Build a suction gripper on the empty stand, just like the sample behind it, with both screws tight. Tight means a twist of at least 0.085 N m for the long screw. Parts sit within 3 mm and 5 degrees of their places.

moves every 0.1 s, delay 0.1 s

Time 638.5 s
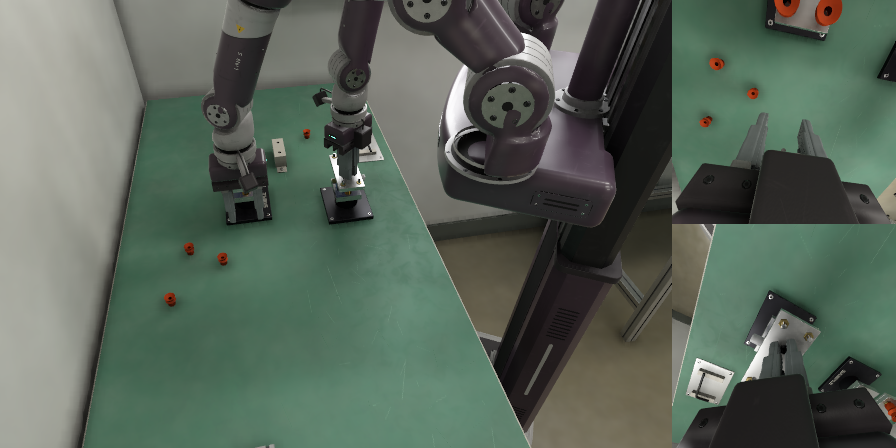C543 R503656453500600500430501428008e525532460 L454652418500600500598500518039e487534408

R501499501500545500500
R500499500500548501500
R500499500500548500500
R501499500500548500500
R501499500500548501500
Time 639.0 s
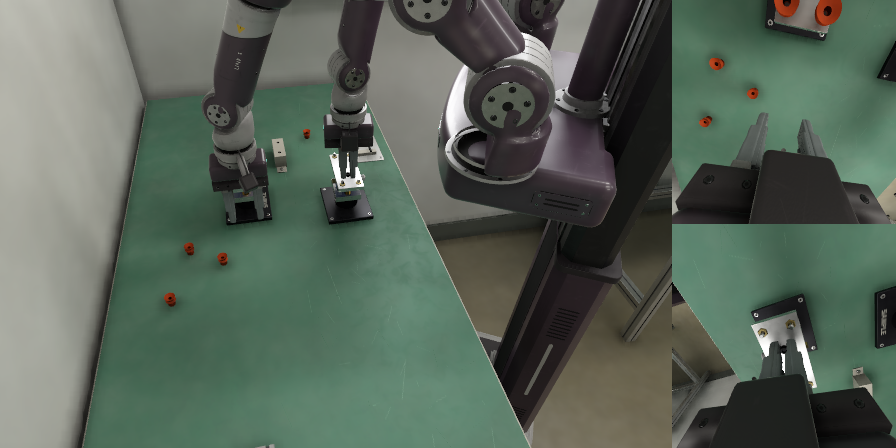C543 R503656454501600500400501505008e525533460 L454652418500600500598500518039e487534408

R501499500500548501500
R501498500500548500500
R501498500500548500500
R501499501500547500500
R501499501500547501500
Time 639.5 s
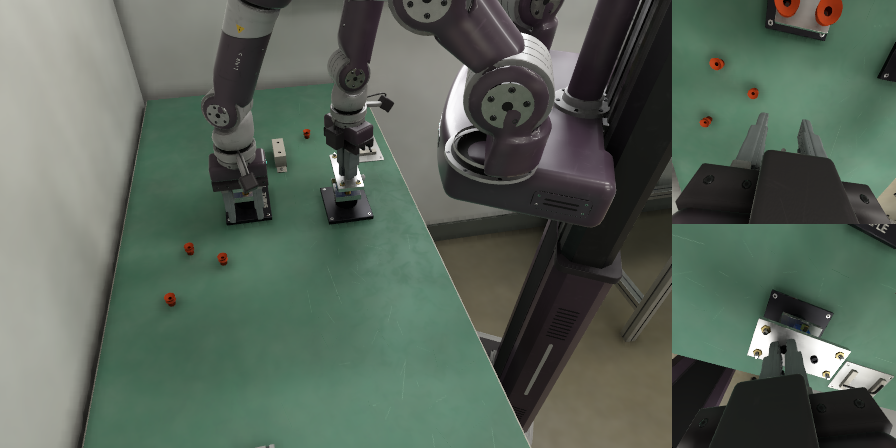C543 R503656454501600500441500581008e525533460 L454652418500600500598500518039e487534408

R501499500500547501500
R501499500500541500500
R501499500499535500500
R501499500500528500500
R501499500500521500500
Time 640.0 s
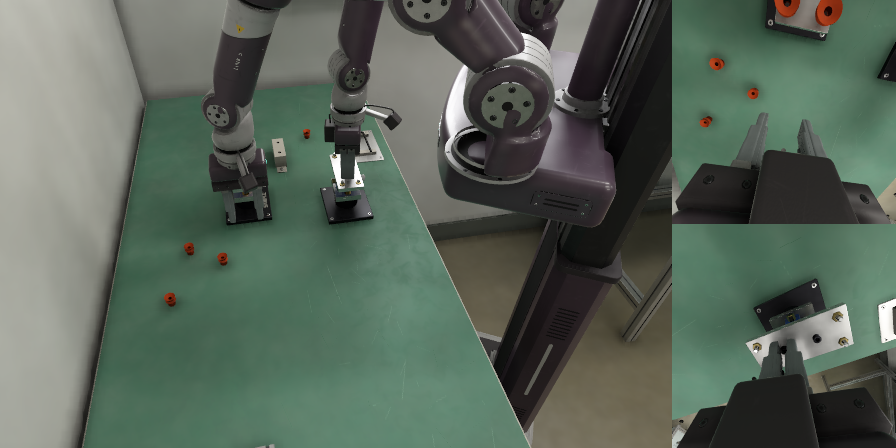C543 R502656453500600500512500599009e525533460 L454652418500600500598500518039e487534408

R501499500500511500500
hold
hold
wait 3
R502499499
hold
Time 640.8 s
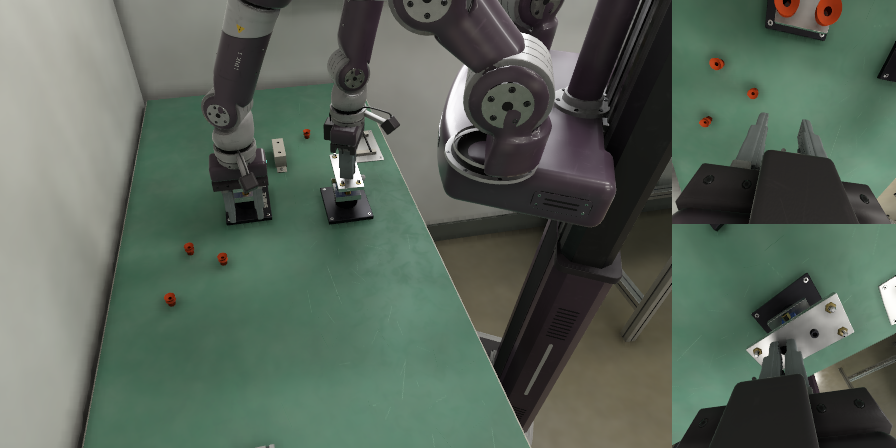C543 R502656453500600500525500597008e525533460 L454652418500600500598500518039e487534408

hold
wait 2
R501500500
hold
hold
R501501500
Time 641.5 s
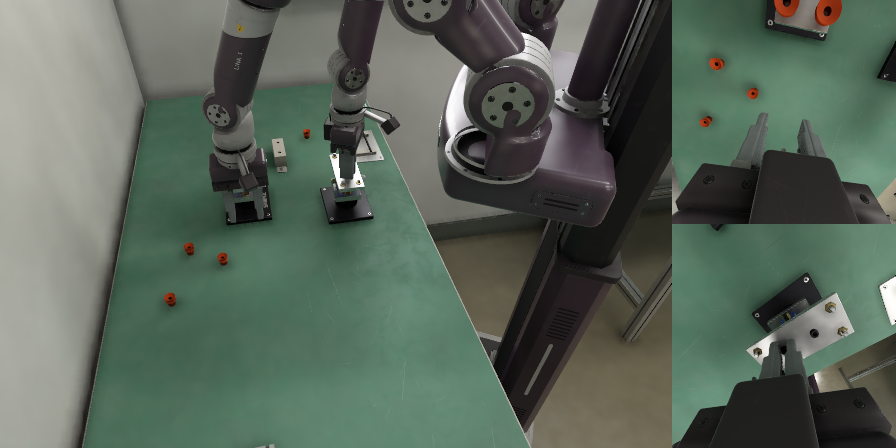C543 R503656453500600500525500597008e525533460 L454652418500600500598500518039e487534408

R501502500
R501503500
R502504500
R501505500
R501506499
hold
R502507500
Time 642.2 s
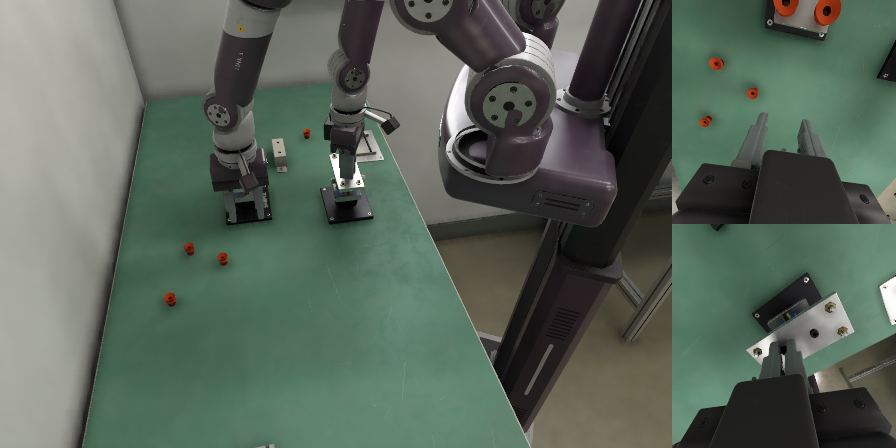C543 R503656453500600500525500597009e525533460 L454652418500600500598500518039e487534408

hold
hold
R501507500500506500500
R501507500500513500500
R501507499500515500500
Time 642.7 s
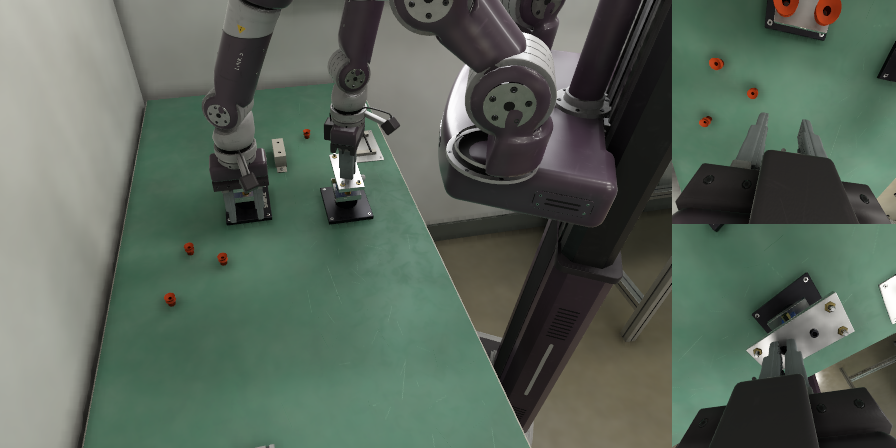C543 R503656453500600500528500596009e525533460 L454652418500600500598500518039e487534408

R501507499500515500500
R501507499499515500500
R501506500499515501500
R502506500500515500500
R502506499500514500500
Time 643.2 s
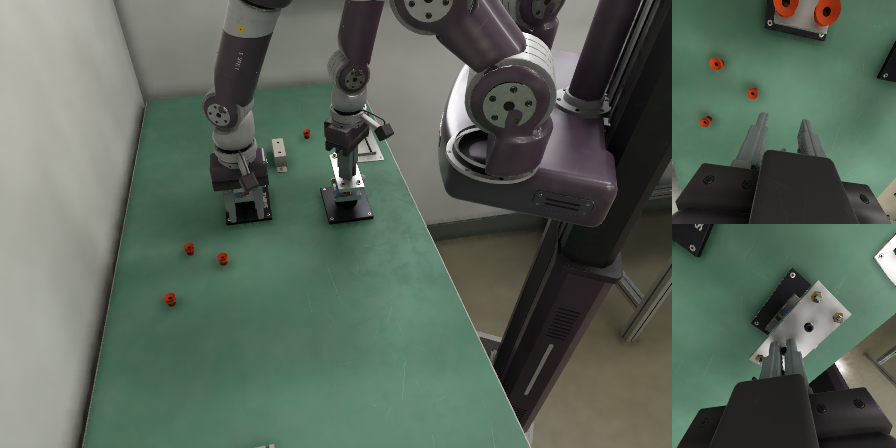C543 R502656453500600500553500585008e525533460 L454652418500600500598500518039e487534408

R502506499499509500500
hold
hold
hold
R502504499
R502503499
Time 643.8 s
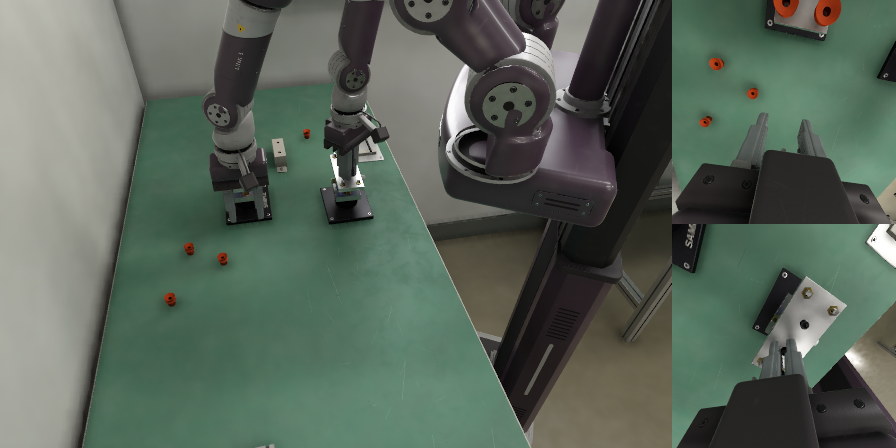C543 R502656454500600500563500577008e525533460 L454652418500600500598500518039e487534408

R502501499500501500500
R502500499
hold
R501499499499500500514
R501499499499500500506
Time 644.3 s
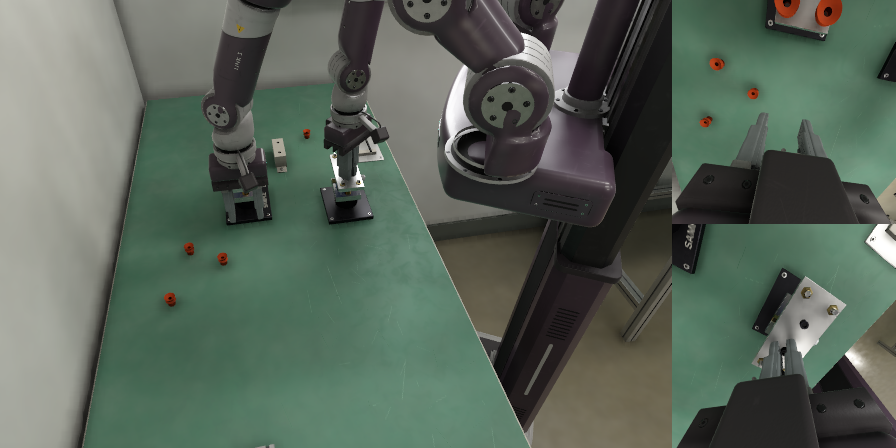C543 R502656454500600500564500577008e525533460 L454652418500600500598500518039e487534408

hold
hold
hold
R501499501
R501498500
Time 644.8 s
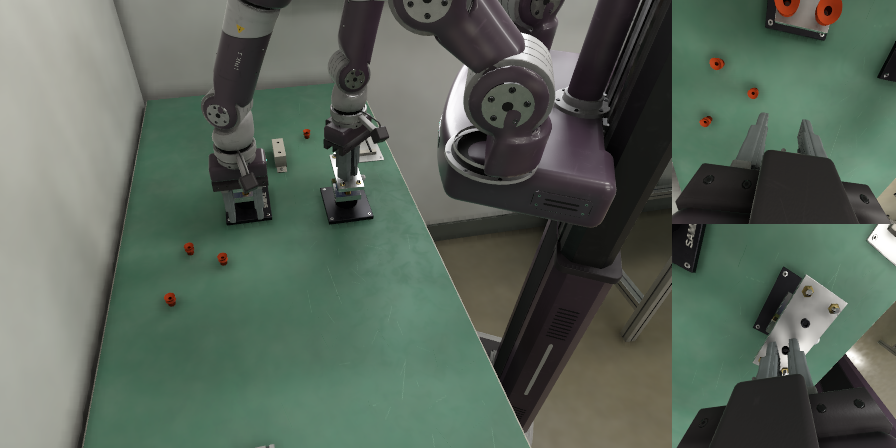C543 R502656453500600500564500577014e525533460 L454652418500600500598500518039e487534408

R502497500
hold
hold
R501500500500500500486
hold
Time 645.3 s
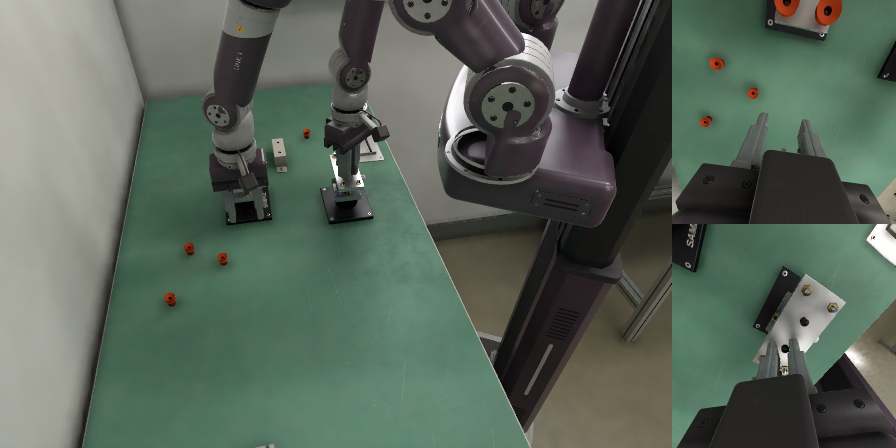C543 R503655453500600500564500577014e525532460 L454652418500600500598500518039e487534408

hold
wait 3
R501500501
R501501501
R501502500
R500504500
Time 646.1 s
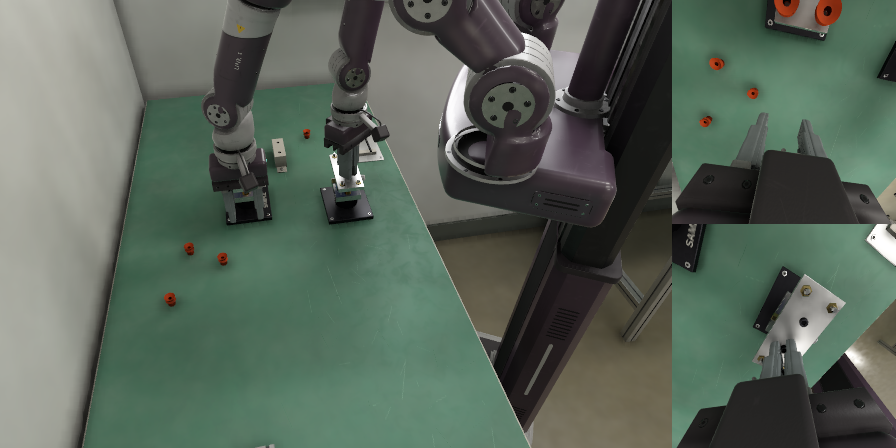C543 R503656453500600500564500577007e525532460 L454652418500600500598500518039e487534408

R500505500
R501507500
R501509499
R500511499
R501512500
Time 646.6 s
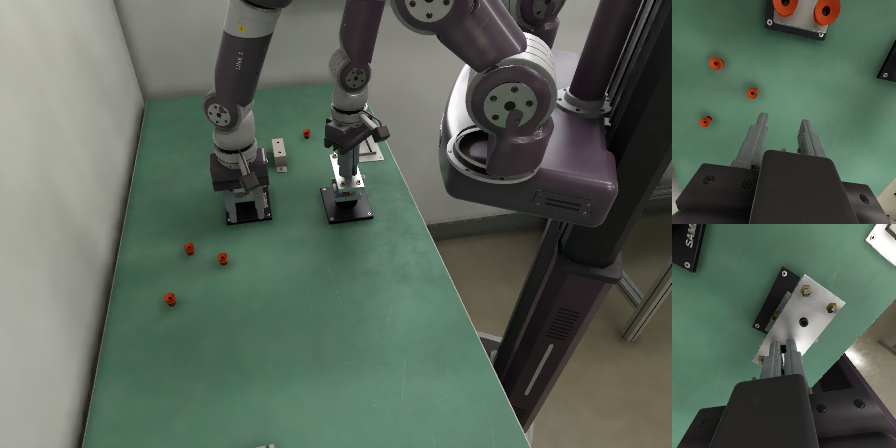C543 R503656453500600500564500577008e525533460 L454652418500600500598500518039e487534408

R501514500
hold
R500515500
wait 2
R500513500
R500511500
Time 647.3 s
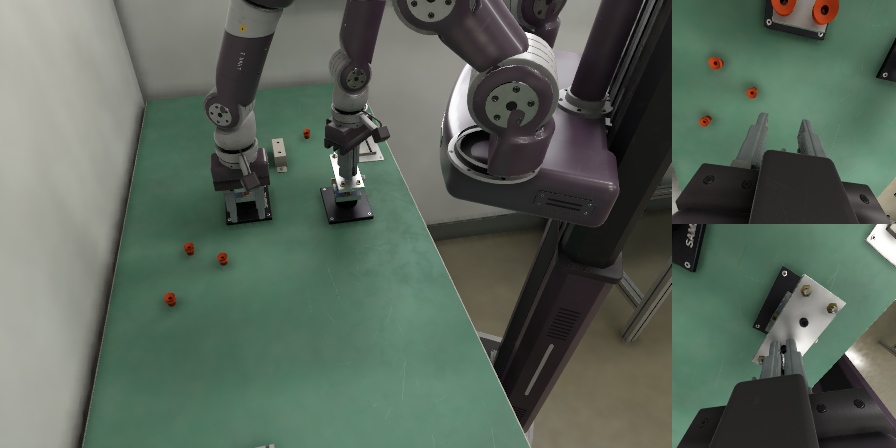C543 R503656453500600500564500577008e525533460 L455652418499600500598501518039e487534408

R500508500
R500505501
R500503500
R500501500
R501501500
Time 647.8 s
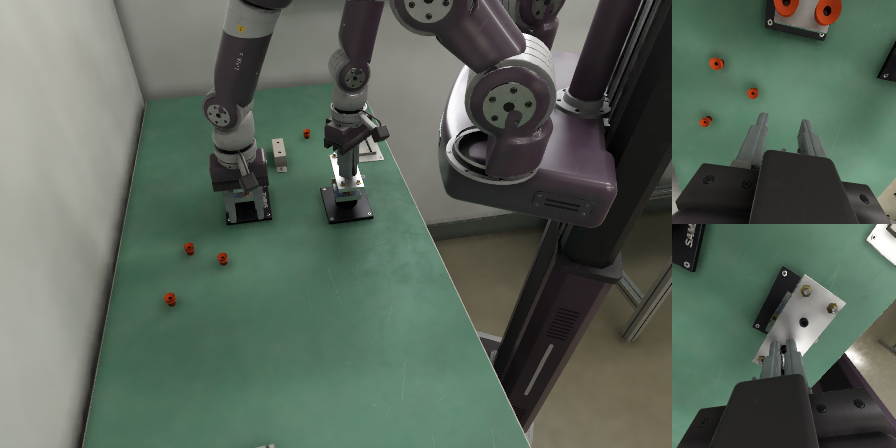C543 R503656453500600500564500577007e525533460 L454652418500600500598500518039e487534408

R501500500500500500514
R501500500500500500512
hold
hold
hold
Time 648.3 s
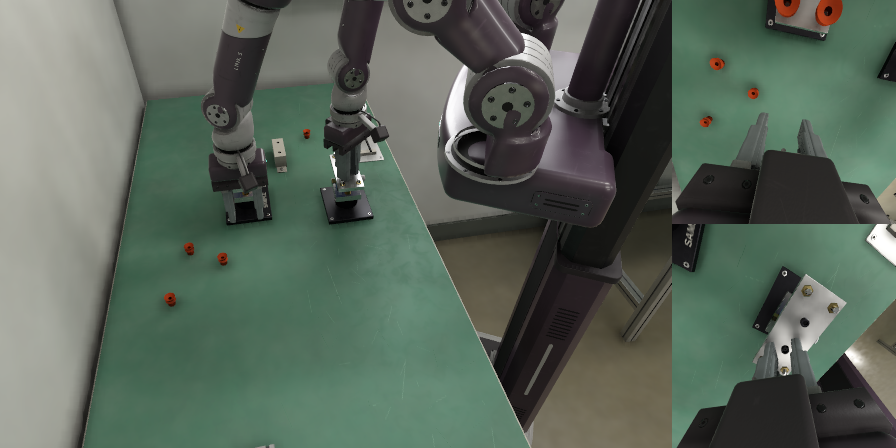C543 R503656453501600500564500577019e525533460 L454652418500600500598500518039e487534408

R502499501
R502498501
hold
hold
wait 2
R501493501500498500500
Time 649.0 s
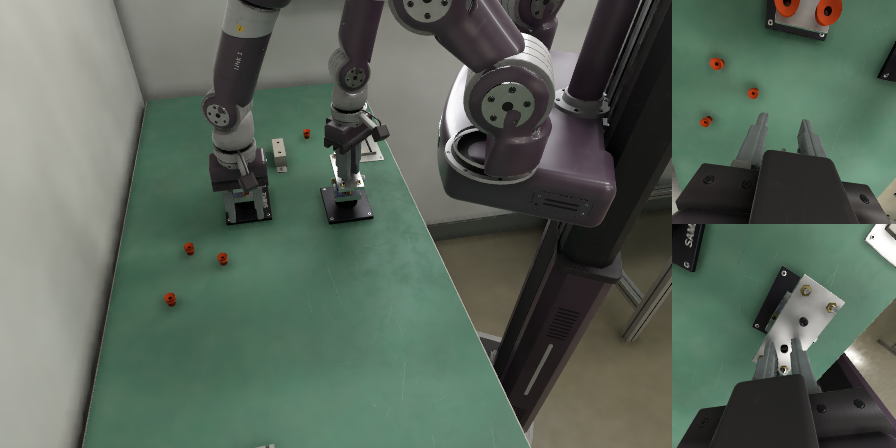C543 R503655453500600500564500577019e525532460 L454652418500600500598500518039e487534408

R501487502500495500500
R500487503500492501500
R499491503500488501500
R498493504500485500500
R498494505500483500500
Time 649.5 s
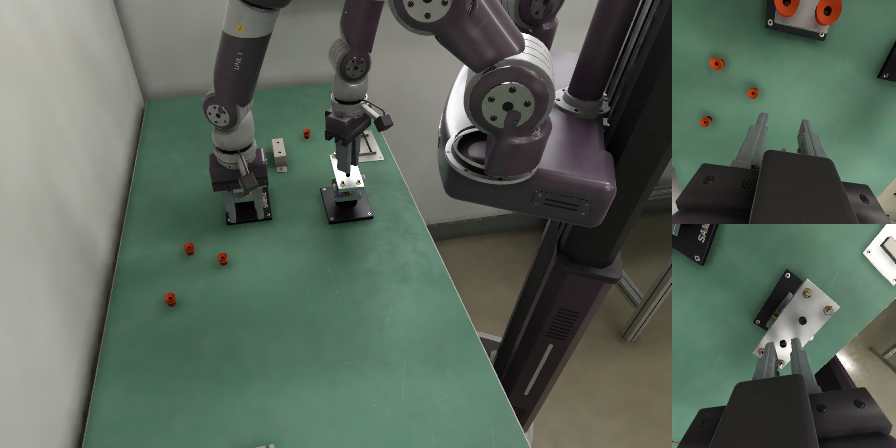C543 R502651454500600500554500584019e527528462 L454652418500600500598500518039e487534408

R498495505500482500500
R498496505500481500500
R498496505500481500500
R498497505500482500500
R499497505501483500500
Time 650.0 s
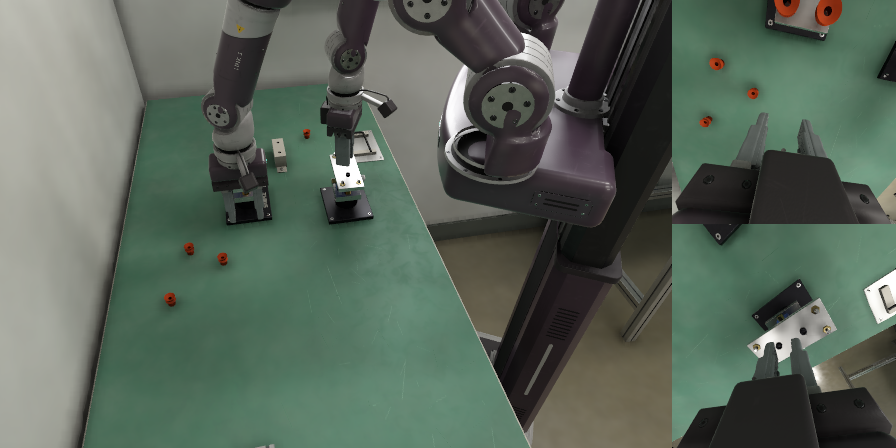C543 R501648457500600499523501597019e528527464 L454652418500600500598500518039e487534408

R499497504501485500500
R499497503500487500500
R500498503500490500500
R500499503500492500500
R501499502500494500500
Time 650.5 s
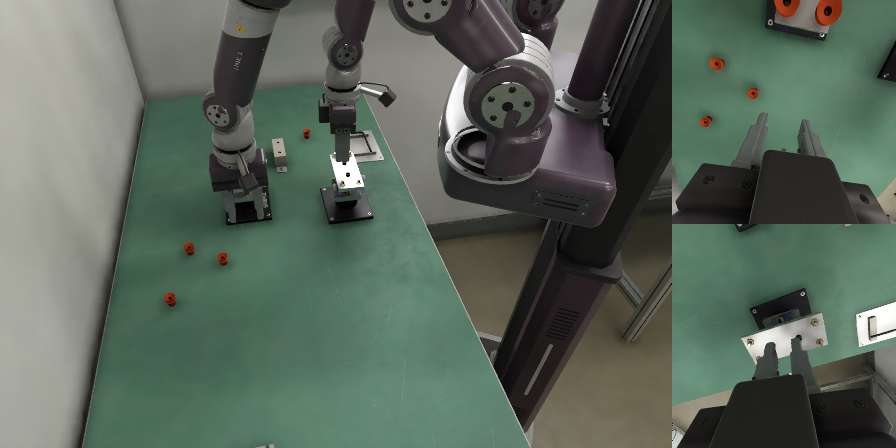C543 R500647459500600500497500600019e528526465 L454652418500600500598500518039e487534408

R501499501500497500500
hold
hold
R502500504500497501500
R503500509500494502500
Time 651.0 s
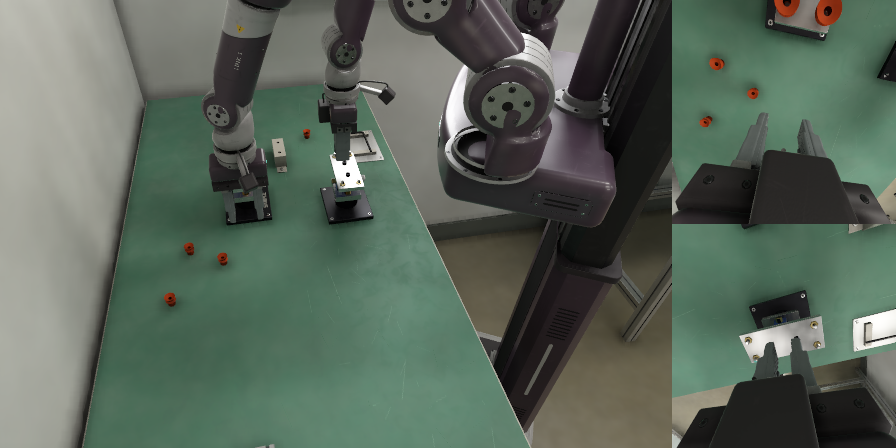C543 R500647459500600500491500600019e527526465 L454652418500600500598500518039e487534408

R504500513500492503500
R505500516500490504503
R506500519500487504500e499495512 Le501501500
R507500522500485505495
R507500523501484505500
